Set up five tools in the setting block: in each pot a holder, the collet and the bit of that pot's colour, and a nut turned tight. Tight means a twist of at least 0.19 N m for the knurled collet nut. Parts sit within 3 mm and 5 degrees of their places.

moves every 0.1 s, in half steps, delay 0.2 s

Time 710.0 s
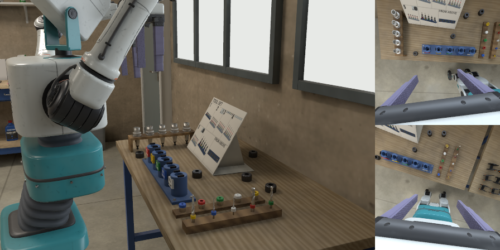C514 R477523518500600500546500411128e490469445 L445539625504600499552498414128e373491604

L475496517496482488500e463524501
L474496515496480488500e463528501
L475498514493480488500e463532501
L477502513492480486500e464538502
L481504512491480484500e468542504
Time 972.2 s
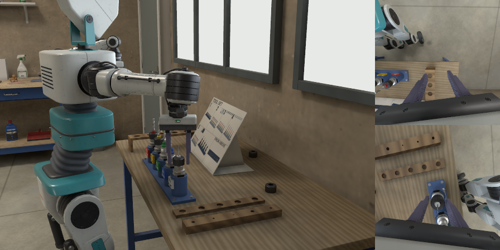C514 R496612564500600500400500491054e502533490 L412574712500600500452500588064e341528707

R499500499500392500500
R500498500500392500500
R500500500499392501500
R500502500499392501500
R500500500500392500500e500494503
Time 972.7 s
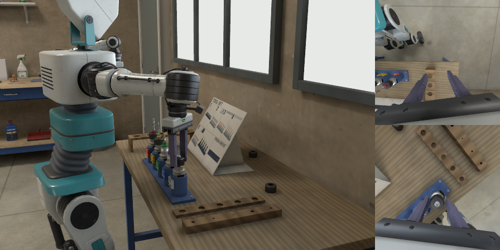C514 R496612564500600500458500409054e502532490 L412574712500600500452500588064e341529707

R500500500500392500500
R500500500500398500500
R500500500500438500500
R500500500500480500500
hold
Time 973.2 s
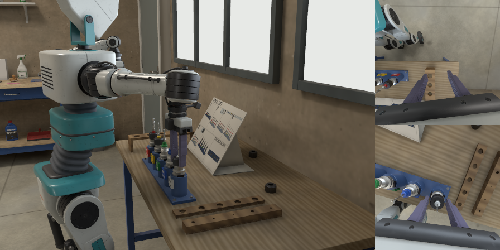C514 R495612564500600500555500417054e502532490 L412574712500600500452500588064e341529707

R500500500500500500460
R500500500500500500460
R500500500500500500460
hold
R500500500500500500460
R501500499500500500490
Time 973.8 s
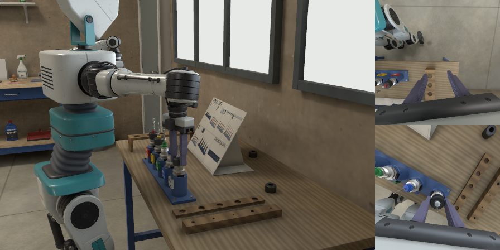C514 R495612564500600500563500422041e502532490 L412574712500600500452500588064e341529707

R501500499500500500490
R501500499500500500490
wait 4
R501500499500548500500
R501500499500594500500
R501500499500608500500e499498501
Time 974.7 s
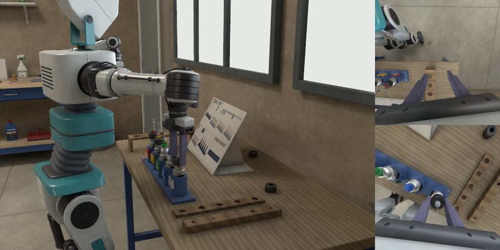C514 R495612564500600500559500419041e502532490 L412574712500600500452500588064e341529707

R501500499500608500500
R501500499499610499500
R501500499499610499500
R501500499500610500500e500496500 Le501500499
R500500497500610500500
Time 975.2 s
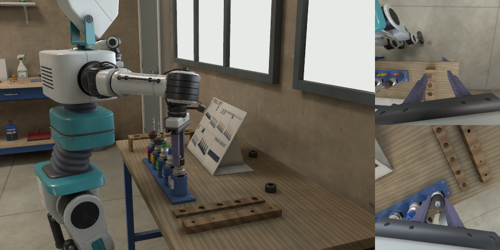C514 R495612564500600500461500408041e502533490 L412574712500600500452500588064e341528707

R500500497500610500500
R500500497500610500500
R500500497500610500500
R500500497499610499500e499498501
R500500497497610500500
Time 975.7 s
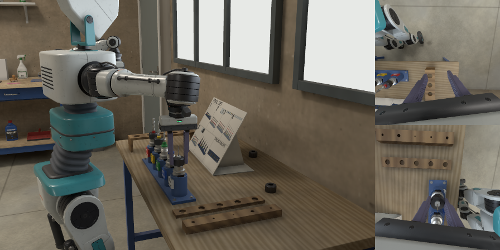C514 R495612564500600501401500487041e502533490 L412574712500600500452500588064e341529707

R500500497499610501500
R500500497500610500500
R500500497499608499500e499496501
R500500497497608500500
R500500497497610500500
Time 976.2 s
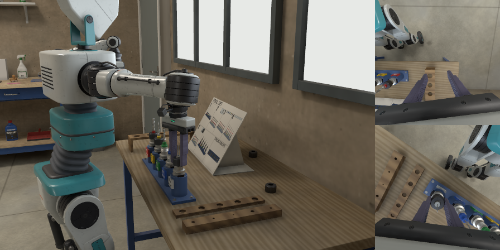C514 R496612564500600501439499579041e502534489 L412574712500600500452500588064e341528707

R500500497499610499500
R500500497499610499500
R500500497499610499500e500496503
R500500497500610500500
R500500497499608501500
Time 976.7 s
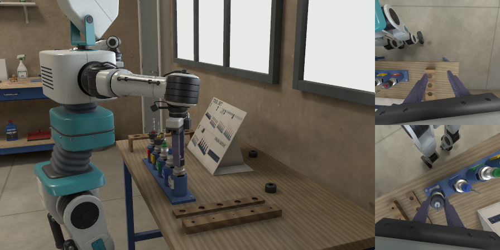C514 R496612564500600500538500593041e502534490 L412574712500600500452500588064e341528707

R499500499497600500513
R499500499497562500500
R500500497500522500500
hold
hold
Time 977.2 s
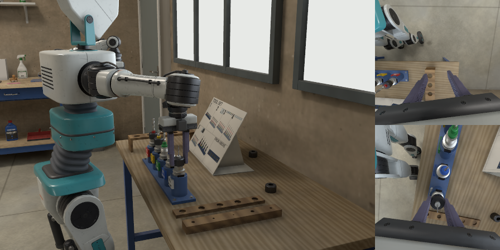C514 R496612564500600500593500538041e502534490 L412574712500600500452500588064e341528707

R500500500
R501500501499492501500
R501500501500454500500
R500500500500412500500
R497500500500394500500e503494503
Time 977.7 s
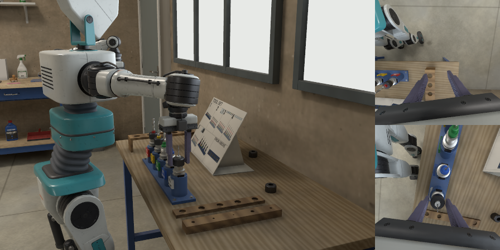C514 R496612564500600500590500544054e502534490 L412574712500600500452500588064e341528707

R500500500500392500500
R500500500500392500500
R500500500500392500500
R500500500500392500500
R500500500500392500500e500494500 Le501500499
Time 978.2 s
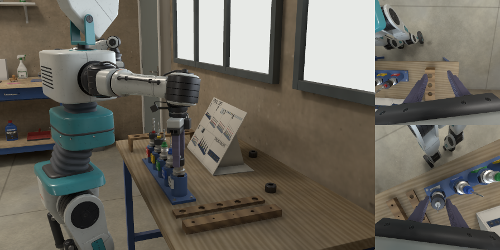C514 R495612564500600500511500599054e502534490 L412574712500600500452500588064e341528707

R500500500501392501500
R501498501501392501500
R500500500500392500500
R500500500500392500500e501494501 Le500502500
R500500500500392500500
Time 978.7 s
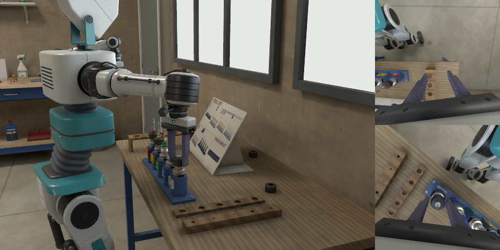C514 R496612564500600500420500560054e502533490 L412574712500600500452500588064e341528707

R500500500500392500500
R500500500500392500500
R500500500501392501500
R500500500500392500500e499496501
R500500500500392500500
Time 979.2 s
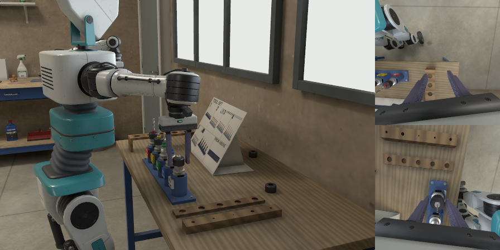C514 R496612564500600500408500461054e502533490 L412574712500600500452500588064e341528707

R500500500500392500500
R500500500500392500500
R500500500500390500500e500494503
R500500500499398501500
R500500500500438500500
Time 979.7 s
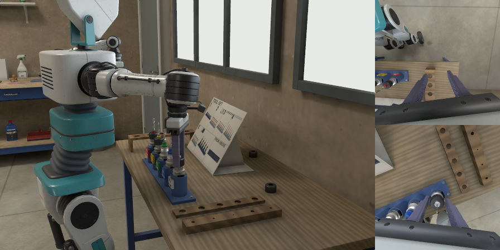C514 R495612564500600500488500401054e502533490 L412574712500600500452500588064e341528707

R500500500500480500500
hold
R500500500500500500460
R500500500500500500460
R500500500500502500460
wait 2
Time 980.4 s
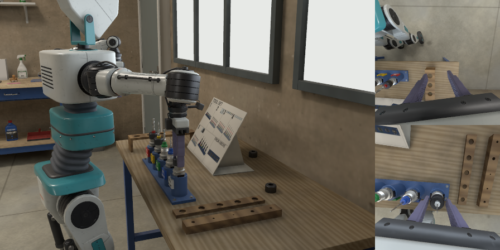C514 R495612564500600500526500403054e502532490 L412574712500600500452500588064e341528707

R500500497499500499460
R500500497499500499490
R500500497500500500490
R501500499499500501490
hold
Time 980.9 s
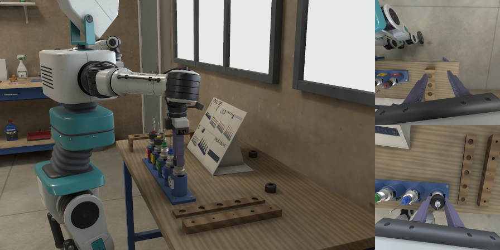C514 R495612564500600500525500403042e502532490 L412574712500600500452500588064e341528707

hold
hold
R500500497500500500500
hold
hold
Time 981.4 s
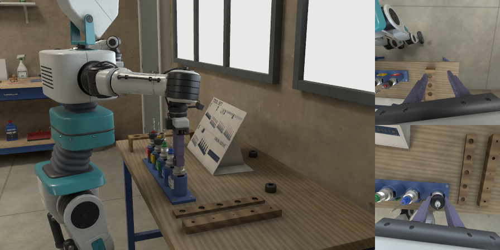C514 R495612564500600500525500403042e502532490 L412574712500600500452500588064e341528707

R500500497499546499500
R500500497499592499500
R501502499500608500500e501498501 Le501500499
R501502499500610500500
R500500497500610500500
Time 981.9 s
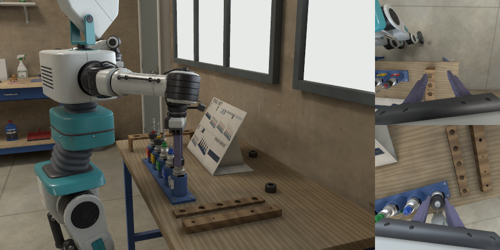C514 R495612564500600500482500402042e502533490 L412574712500600500452500588064e341528707

R500500497500610500500
R500500497500610500500
R501502499500610500500e501498501 Le499500499
R501502499499608499500
R501500499499608499500
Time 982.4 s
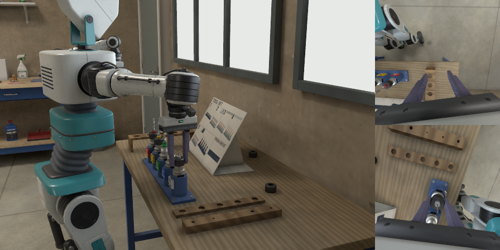C514 R495612564500600501406500467042e502533490 L412574712500600500452500588064e341528707

R500500497500610500500
R500500497500610500500
R500500497500608500500e501498501
R501502499497608500500 Le501508504
R501502499497610500500
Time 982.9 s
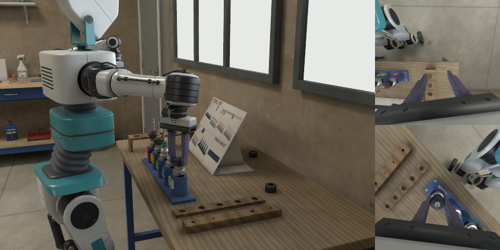C514 R495612564500600501424499565042e502534489 L412574712500600500452500588064e341528706

R500500497500610500500
R500500497500608500500e501498501
R500502497497608500500
R501502499497608500500
R500500497499608499500
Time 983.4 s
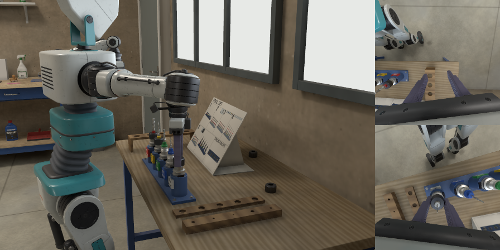C514 R495612564500600501518499598042e502534489 L412574712500600500452500588064e341529707

R500500497500608500500e501498501
R500500497499602501512
R500500497497562500500
R500500497499520499500
hold
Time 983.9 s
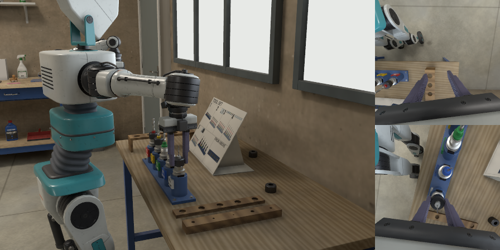C514 R495612564500600500591500541042e502534489 L412574712500600500452500588064e341529707

R500500500
hold
R500500500499492501500
R500500500499456501500
R501500501500416500500
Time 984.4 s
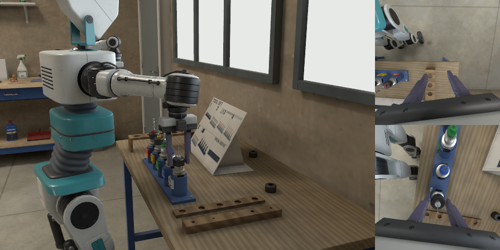C514 R495612564500600500592500538054e502534490 L412574712500600500452500588064e341529707

R500500500500398500500
R500500500500396500500e501494499
R500500500501396501500
R500500500501396501500
R500502500500396500500
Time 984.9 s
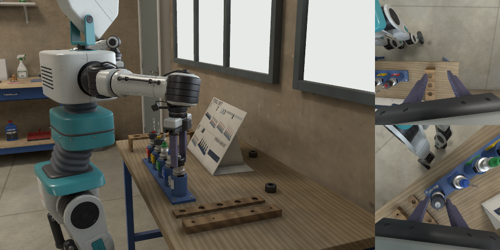C514 R496612564500600500534500594054e502534490 L412574712500600500452500588064e341529707

R500500500500394500500
R500500500500394500500e500494500 Le501500499
R500500500500396500500
R499498501500396500500
R500500500501396501500
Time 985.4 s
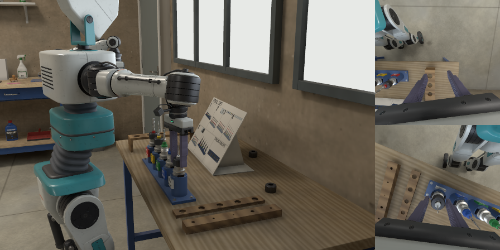C514 R496613564500600500439500579054e502533490 L412574712500600500452500588064e341529707

R500500500501396501500e499494499 Le499500499
R500500500500396500500
R500500500500396500500
R500500500500396500500
R500500500500396500500
